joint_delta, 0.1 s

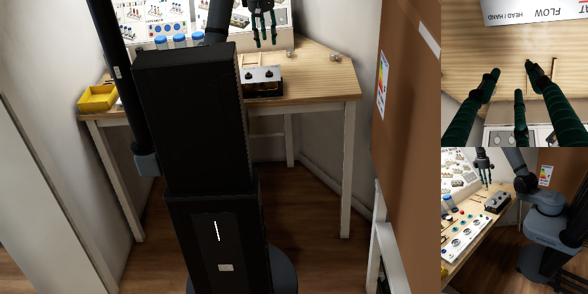R joints 3 16 31 84 -19 71 -77, 623 -150 953, 8 -3 -100, -61 79 -7, 54. Torso joints 709. Base. Camera -932 -225 1632, 78 17 -60, 10 -98 -15

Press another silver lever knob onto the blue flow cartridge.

R539473580357486547485500
